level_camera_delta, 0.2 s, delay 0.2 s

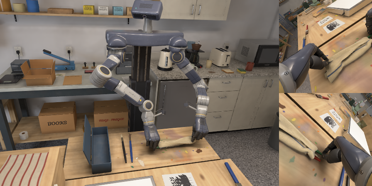R 115 757 859, 0 100 0, 34 0 -94, 0, tips 14 39 124, 17 52 126, 7 44 69, -10 41 62, -21 40 55. L 348 733 914, -24 97 -5, -6 3 100, 0, tips 12 -41 124, 17 -51 126, 6 -45 63, -10 -43 56, -22 -42 51. Base. Camera 777, 2 44 90, 100 -5 0

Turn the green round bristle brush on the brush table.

R500500500500500500504t501495500i499508499m500500504r500500504l500500503 L500500500t504487496i502513495m500500501r500500500l501501501 B500500500
